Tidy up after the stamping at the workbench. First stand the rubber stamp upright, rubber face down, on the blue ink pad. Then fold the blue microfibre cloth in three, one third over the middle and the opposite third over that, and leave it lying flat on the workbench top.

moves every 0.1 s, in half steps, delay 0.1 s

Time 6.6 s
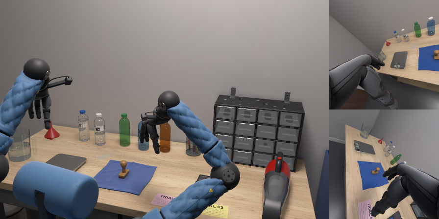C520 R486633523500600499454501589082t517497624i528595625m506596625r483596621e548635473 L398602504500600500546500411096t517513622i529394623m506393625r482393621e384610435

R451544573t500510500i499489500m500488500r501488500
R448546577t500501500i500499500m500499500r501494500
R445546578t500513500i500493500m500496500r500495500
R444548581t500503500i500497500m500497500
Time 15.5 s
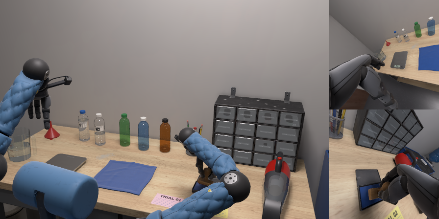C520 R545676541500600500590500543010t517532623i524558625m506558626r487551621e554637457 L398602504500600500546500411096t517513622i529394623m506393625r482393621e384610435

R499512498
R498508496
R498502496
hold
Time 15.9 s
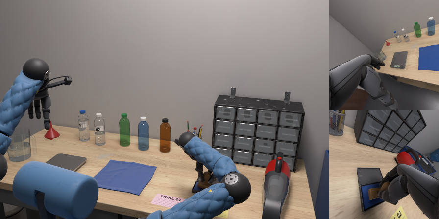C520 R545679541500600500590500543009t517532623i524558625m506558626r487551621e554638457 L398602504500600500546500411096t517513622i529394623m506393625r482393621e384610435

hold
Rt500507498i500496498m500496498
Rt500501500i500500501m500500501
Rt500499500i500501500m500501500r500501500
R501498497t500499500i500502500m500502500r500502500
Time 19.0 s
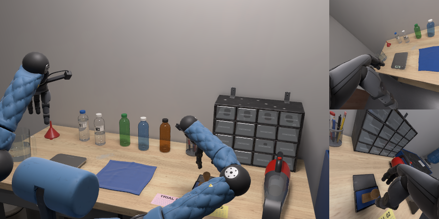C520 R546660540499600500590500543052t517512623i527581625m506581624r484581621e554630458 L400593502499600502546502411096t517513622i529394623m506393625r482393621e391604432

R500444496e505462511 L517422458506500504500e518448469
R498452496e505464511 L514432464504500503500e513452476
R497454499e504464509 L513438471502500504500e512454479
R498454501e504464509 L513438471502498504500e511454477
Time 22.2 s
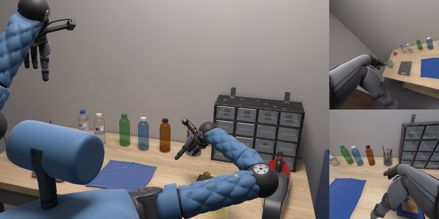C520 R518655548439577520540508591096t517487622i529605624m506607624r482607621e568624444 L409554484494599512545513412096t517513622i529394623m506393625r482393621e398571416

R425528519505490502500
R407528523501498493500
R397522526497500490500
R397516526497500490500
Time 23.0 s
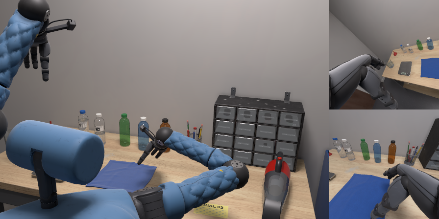C520 R476665561447583516537505593096t517487622i529605624m506607624r482607621e554641482 L409554484494599512545513412096t517513622i529394623m506393625r482393621e398571415

R397512526499500489500
R395512527499500489500
R395514527498500487500
R397514526498500487500
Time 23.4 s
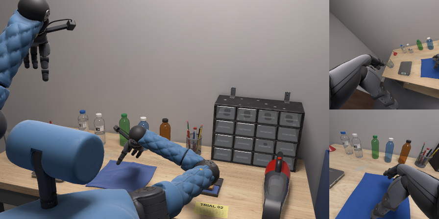C520 R453669568455588515537504593096t517487622i529605624m506607624r482607621e532650501 L409554484494599512545513412096t517513622i529394623m506393625r482393621e398571415

R399520525499500489500
R402524523498500492500
R415532522500500496500e413510527
R428538517e432510516 Le511506504
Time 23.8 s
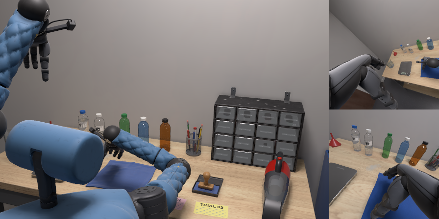C520 R432676574461591513537503593096t517487622i529605624m506607624r482607621e510653510 L409554484494599512545513412096t517513622i529394623m506393625r482393621e398571415

R444536514
R460530509
R479516503
hold
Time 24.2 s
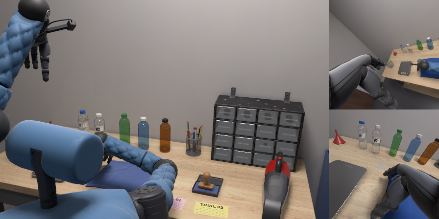C520 R423683576460591513537503593096t517487622i529605624m506607624r482607621e502656512 L409555484494599512545513412096t517513622i529394623m506393625r482393621e400572415

hold
hold
hold
Rm500497500
Rm500477498r501484502
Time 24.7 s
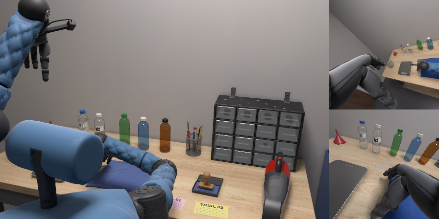C520 R423683577460591514537503593096t517487622i529605624m506606624r482607621e502656512 L409554484494599512545513412096t517513622i529394623m506393625r482393621e400572415

Rm500450481r504457493
Rm500445458r505439466
Rm500465457r503453449
Rm500487474r501478459
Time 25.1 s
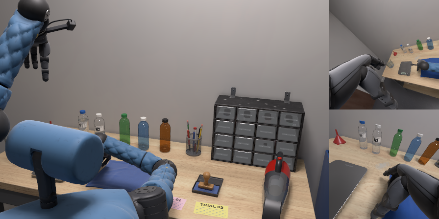C520 R423683577460591514538503593072t517487622i529605624m506547587r487544590e502656512 L409554484494599512545513412096t517513622i529394623m506393625r482393621e400572415

hold
Rm500499495r500499493
Rr500501495
hold
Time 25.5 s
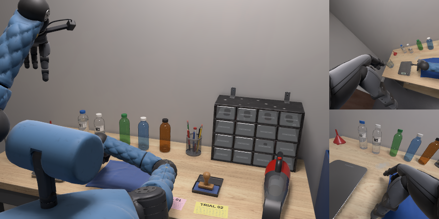C520 R423683577460591514538503593071t517487622i529605624m506544576r487540568e502656512 L409554484494599512545513412096t517513622i529394623m506393625r482393621e400572415

hold
hold
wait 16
R501510497
R502524499
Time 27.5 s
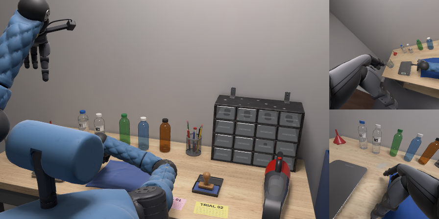C520 R423684577460591514537502593071t517487622i529605624m506544575r487541567e502656511 L409554484494599512545513412096t517513622i529394623m506393625r482393621e400572415

R504528498
R503522496
R502512495
hold
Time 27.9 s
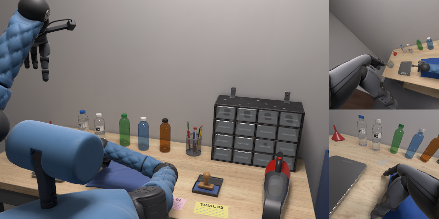C520 R424689576460591514537503593071t517487622i529605624m506544575r487541567e503659511 L409554484494599512545513412096t517513622i529394623m506393625r482393621e400572415

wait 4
R499498498
R499502498
R498504496
R498504496
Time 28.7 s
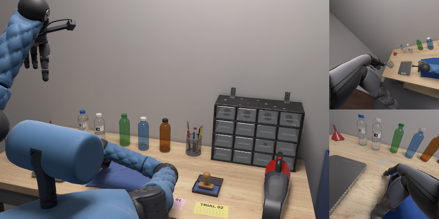C520 R424690577460591514538503593071t517487622i529605624m506544575r487541567e503659511 L409554484494599512545513412096t517513622i529394623m506393625r482393621e400572415

R499504498
R501504497
R500502496
R498502496
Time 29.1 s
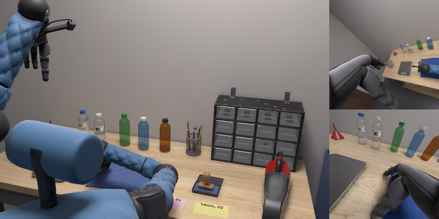C520 R424692577460591514538503593071t517487622i529605624m506544575r487541567e503660510 L409554484494599512545513412096t517513622i529394623m506393625r482393621e400572415

R499502498
R499504498
hold
hold
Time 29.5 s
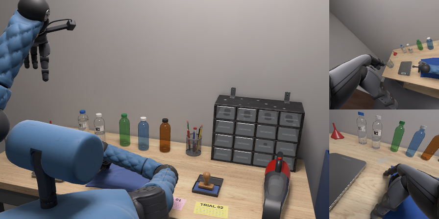C520 R424692577460591514537503593072t517487621i529605624m506544575r487541567e503660510 L409554484494599512545513412096t517513622i529394623m506393625r482393621e400572415

hold
hold
R502498495
R504496494
R504496494t499501500
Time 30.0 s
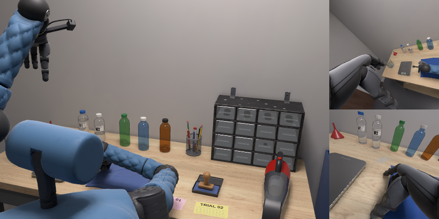C520 R424693576460591513537503593072t518487622i529605624m506544575r487541567e504660510 L409555484494599512545513412096t517513622i529394623m506393625r482393621e400572415

hold
R501496497500498500500t499501500
hold
Rt499501500
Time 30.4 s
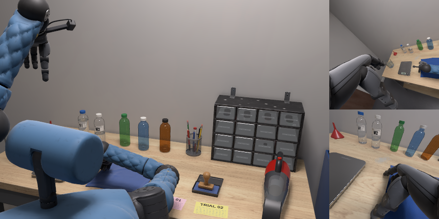C520 R425692576460591513537503593071t517487621i529605624m506544575r487541567e504660510 L409554484494599512545513412096t517513622i529394623m506393625r482393621e400572415

Rt499502500
Rt499504500
Rt500504501
Rt500504501
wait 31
R504498500
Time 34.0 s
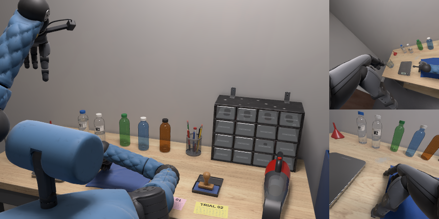C520 R425692576460591513537503593068t517490622i529605624m506544575r487541567e504660510 L409554484494599512545513412096t517513622i529394623m506393625r482393621e400572415

R512496501
R517496498502502499500
R517496494
R517496494502500499500
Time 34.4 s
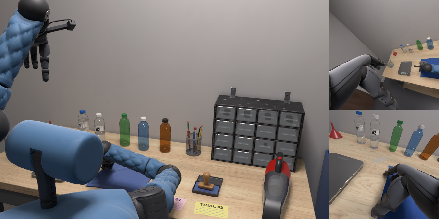C520 R428692576460591513538503593067t518491622i529605624m506544575r487541567e507660509 L409554484494599512545513412096t517513622i529394623m506393625r482393621e400572415

R514496493
R514496493
R514496493
R508496494
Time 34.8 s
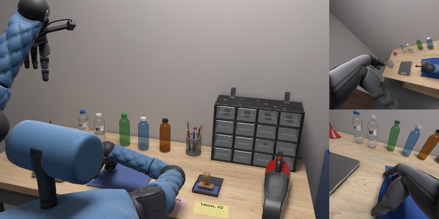C520 R432692575460591514537502593066t518492622i529605624m506544575r487541567e510660509 L409554484494599512545513412096t517513622i529394623m506393625r482393621e400572415

R503498496
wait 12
Rt499501500
hold
hold
hold
hold
hold
hold
hold
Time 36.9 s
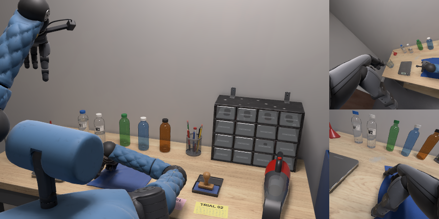C520 R432692575460591513537503593067t518492622i529605624m506544575r487541567e511660508 L409554484494599512545513412096t517513622i529394623m506393625r482393621e400572415

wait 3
Rt498501501
hold
hold
Rt499500499
Rt499500499
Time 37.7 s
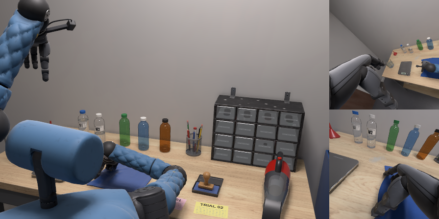C520 R432692575460591513537503593066t517492623i529605624m506544575r487541567e511660508 L409554484494599512545513412096t517513622i529394623m506393625r482393621e400572415

hold
Rt499502500
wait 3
Rt499501501
hold
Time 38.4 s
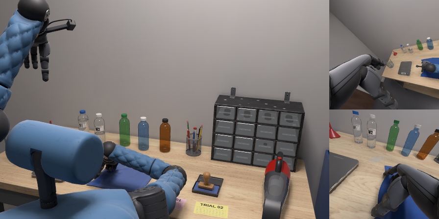C520 R432692575460591513537503593067t517492622i529605624m506544575r487541567e511660508 L409554484494599512545513412096t517513622i529394623m506393625r482393621e400572415

hold
hold
Rt499500499
hold
hold
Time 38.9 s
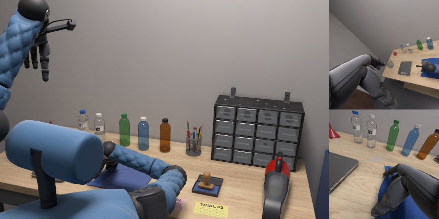C520 R432692575460591513537503593067t517492622i529605624m506544575r487541567e511660508 L409554484494599512545513412096t517513622i529394623m506393625r482393621e400572415

Rt500501501
hold
hold
hold
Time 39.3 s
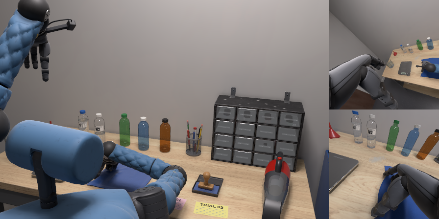C520 R432692575460591513537503593066t518492623i529605624m506544575r487541567e511660508 L409554484494599512545513412096t517513622i529394623m506393625r482393621e400572415

Rt499500499
hold
hold
Rt499501500
hold
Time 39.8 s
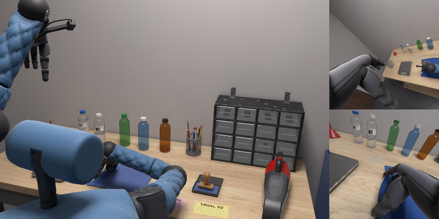C520 R432692575460591513537503593067t517492622i529605624m506544575r487541567e511660508 L409554484494599512545513412096t517513622i529394623m506393625r482393621e400572415

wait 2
R499496498498500492500t500501501
R499494498495500480500e474482511
R498494496493500472500
R498494496493500468500t499501500
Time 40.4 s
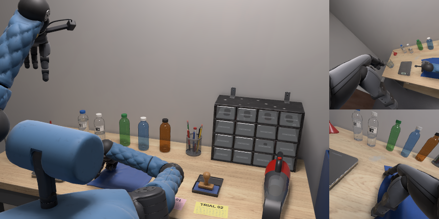C520 R432692575472595510538501593066t518492623i529605624m506544575r487541567e506657510 L409554484494599512545513412096t517513622i529394623m506393625r482393621e399572415

R498494496491500464500t499500499
R499494498489500463500
R499494498490500465500
R498494496491500464500t500497500
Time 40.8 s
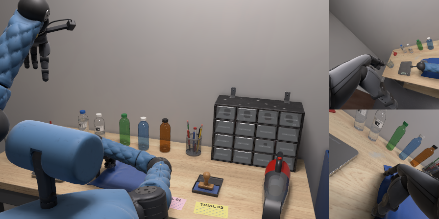C520 R433691575499600502538499593066t517492622i529605624m506544575r487541567e494653513 L409554484494599512545513412096t517513622i529394623m506393625r482393621e400572415

R498494496491500464500t500496500
R498494496491500464500
R498496496491500464500t500498500
R498496496490500465500
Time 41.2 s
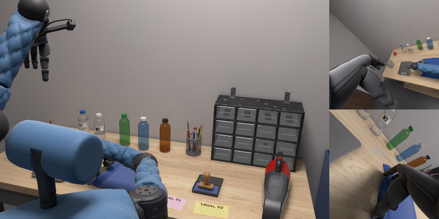C520 R434691575526596494537496593070t517488622i529605624m506544575r487541567e480649513 L409554484494599512545513412096t517513622i529394623m506393625r482393621e400572415

R499496498490500465500t500499500
R501498497491500464500
R500498496492500466500
R500498496491500469500
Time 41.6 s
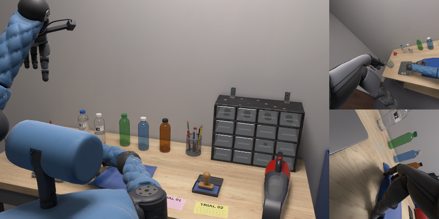C520 R435691574551585487535493593071t517487622i529605624m506544575r487541567e465647510 L409554484494599512545513412096t517513622i529394623m506393625r482393621e400572415

R500498496494500474500
R500496496497498484500
R500496496498498492500
hold
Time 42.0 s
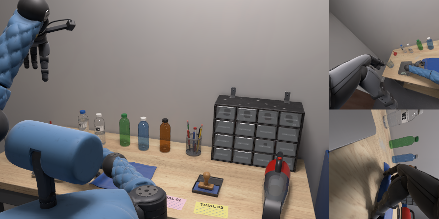C520 R435690574562576484534492594071t517487622i529605624m506544575r487541567e456647507 L409554484494599512545513412096t517513622i529394623m506393625r482393621e400572415

hold
hold
R508496494
R514496493501500497500
R518496491500500496500
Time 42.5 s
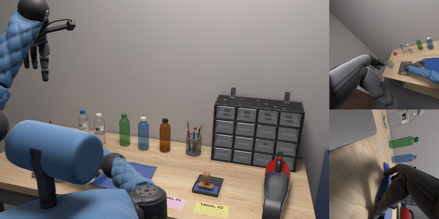C520 R436690574563576484534492594071t517487622i529605624m506544575r487541567e458647508 L409554484494599512545513412096t517513622i529394623m506393625r482393621e400572415

R515494490498500496500
R516494492
R514494493499500498500
R510496493
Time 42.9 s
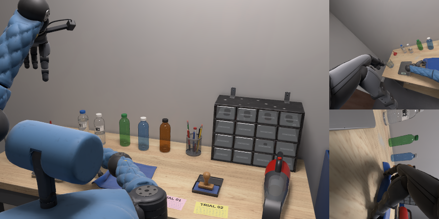C520 R440690573564575483534492594071t517487622i529605624m506544575r487541567e463647509 L409554484494599512545513412096t517513622i529394623m506393625r482393621e400572415

hold
hold
hold
R508494494
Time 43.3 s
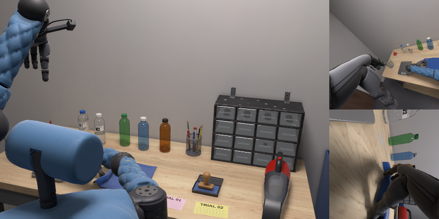C520 R441690573565574483534492594071t517487622i529605624m506544575r487541567e464647510 L409554484494599512545513412096t517513622i529394623m506393625r482393621e400572415

R516492492
R521490492e521492507
R522490489 Le500502504
R520486490
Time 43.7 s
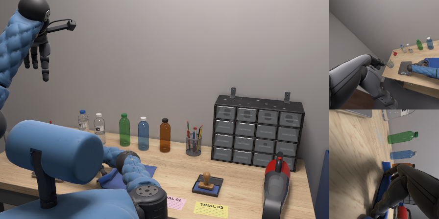C520 R445689572565574483533492594071t517487622i529605624m506544575r487541567e470646512 L409554484494599512545513412096t517513622i529394623m506393625r482393621e399571415

R518486491
R518486491
R518486491501502502500e522490505
R522484491502500508500e535482507
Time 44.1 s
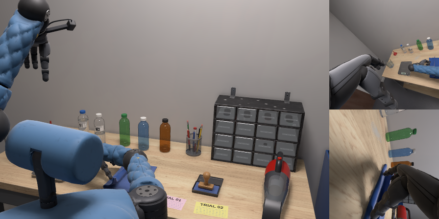C520 R449686570564575483534492594071t517487622i529605624m506544575r487541567e476645513 L409555484494599512545513412096t517513622i529394623m506393625r482393621e400572415

R526484489504500513500e548484508
R528484489505500515500e551490504
R526484489503500516500e550492502
R524482490506500522500e554486500
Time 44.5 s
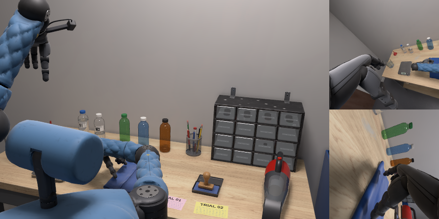C520 R455684569555582486534493594071t517487622i529605624m506544575r487541567e489642514 L409554484494599512545513412096t517513622i529394623m506393625r482393621e399572415

R522480491509500527500e562482499 Le500502504
R524474490509502531500e566486494
R524472490508502534500
R518466491509500536500
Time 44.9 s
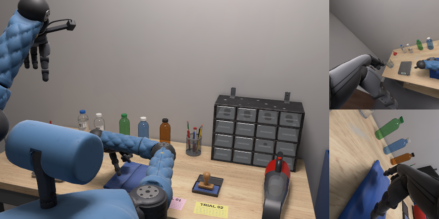C520 R459679567534594492536494593071t517487622i529605624m506544575r487541567e504639513 L409554484494599512545513412096t517513622i529394623m506393625r482393621e399572415

R513464491510500533500
R514462493510500533500
R513464494509500531500
R511472495508500525500
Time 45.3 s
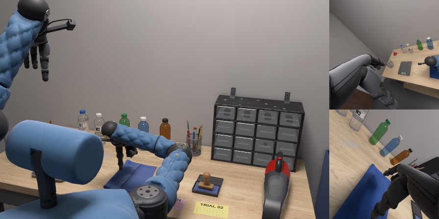C520 R462672567509600500537497593071t517487622i529605624m506544575r487541567e518638509 L409554484494599512545513412096t517513622i529394623m506393625r482393621e399572415

R506480495504500518500
R503488496502500508500
R501494497501500502500
R498496496
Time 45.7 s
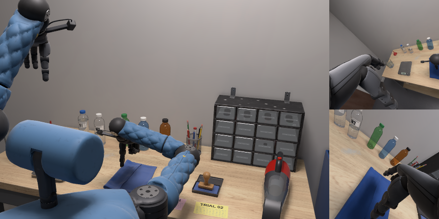C520 R462670566501600502537498593071t517487622i529605624m506544575r487541567e522638508 L409554484494599512545513412096t517513622i529394623m506393625r482393621e399572415

hold
R503498496499500498500
R521502492497500488500
R543506483492500475500
R565514477490500462500
R581524474489500454500e518496491
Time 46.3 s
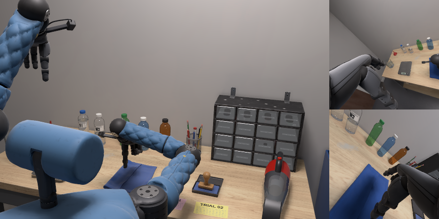C520 R470671564514599498537497593071t517487622i529605624m506544575r487541567e524638507 L409554484494599512545513412096t517513622i529394623m506393625r482393621e399572415

R583536475489500463500
R577540476492500475500
R559536480494500483500
R539524485497500490500
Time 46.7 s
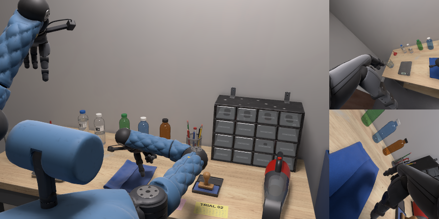C520 R488680559538592491536494593071t517487622i529605624m506544575r487541567e531640503 L409554484494599512545513412096t517513622i529394623m506393625r482393621e399571415

R518512491
hold
hold
hold
hold
